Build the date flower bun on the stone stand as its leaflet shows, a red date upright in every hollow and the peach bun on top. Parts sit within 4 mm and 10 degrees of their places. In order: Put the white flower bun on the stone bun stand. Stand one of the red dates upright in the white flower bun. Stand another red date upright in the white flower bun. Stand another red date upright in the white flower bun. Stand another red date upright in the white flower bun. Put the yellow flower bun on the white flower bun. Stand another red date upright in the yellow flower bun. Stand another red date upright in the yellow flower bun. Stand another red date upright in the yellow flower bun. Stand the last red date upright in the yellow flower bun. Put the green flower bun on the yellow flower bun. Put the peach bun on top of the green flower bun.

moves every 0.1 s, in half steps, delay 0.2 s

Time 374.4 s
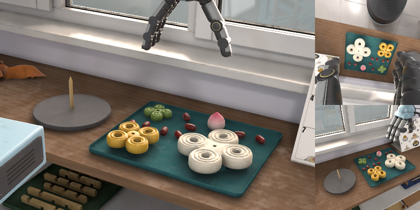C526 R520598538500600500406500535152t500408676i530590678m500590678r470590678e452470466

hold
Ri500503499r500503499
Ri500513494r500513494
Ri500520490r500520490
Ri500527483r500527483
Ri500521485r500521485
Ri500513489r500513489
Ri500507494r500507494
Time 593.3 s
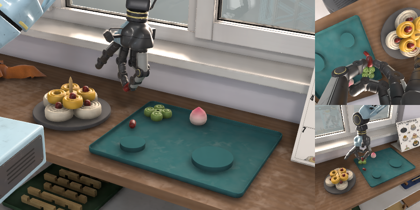C526 R484644591492600495441500581013t500488675i530625656m500524680r470475619e489507504

R461482504510516482500
R461482504512516483500
R463486504510516482500
R461488504509516480500
R460490505509516480500e421470513
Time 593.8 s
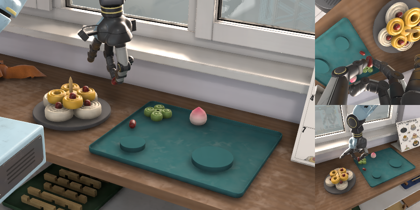C526 R475640593508600506455499589013t500488675i530625656m500524680r470475619e472493504

R460488505509516480500
R462490506509514480500
R459492509509514480500
R459492509507516479500
R459494509507516479500
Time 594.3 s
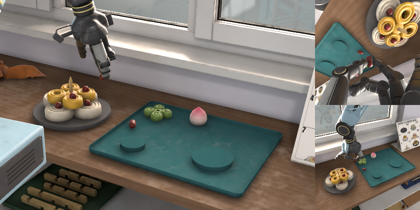C526 R464637594527596511468498595013t500488675i530625656m500524680r470475619e451486508

R458498511506514477500
R459500514506514477500
R459500516506514477500
R459500516506514477500
R454502518506514477500
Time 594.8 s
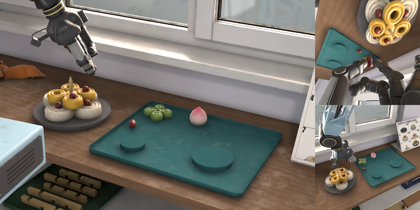C526 R454636598547588512482496598013t500488675i530625656m500524680r470475619e431486515

R451504519503514478500e449530544
R453506520503516478500e450538548
R455508521504516476500e445542549
R455508521504514476500
R453506520502514475500
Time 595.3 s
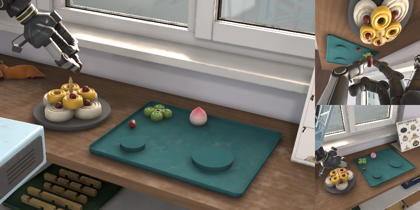C526 R442637603565576507495494600013t500488675i530625656m500524680r470475619e417492526

R455506521502514475500
R453508520502514475500
R456512519500512475500
R461518516500510477500
R473538512498506480500
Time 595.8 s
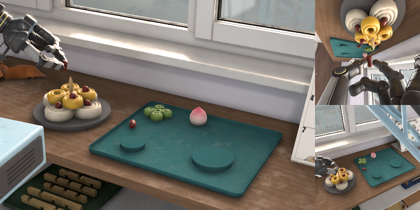C526 R430638608580560499507492599013t500488675i530625656m500524680r470475619e401505539

R484554505499502485500
R493558502499500489500e478560535
R497552501500500494500
R500538500
R498522499
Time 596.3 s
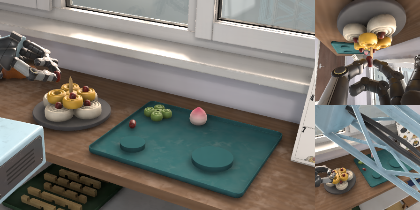C526 R425650610588547495510492599013t500488675i530625656m500524680r470475619e390522549

R498508499500500500500
hold
hold
hold
hold
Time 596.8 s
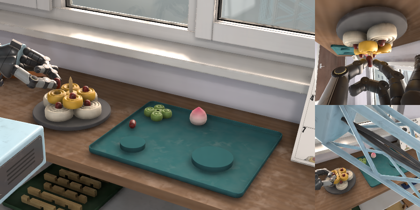C526 R424654610588547495510492599013t500488675i530625656m500524680r470475619e389527552

R501502498
hold
R501504498
R498506499
R498506499
R499506497
R501508498
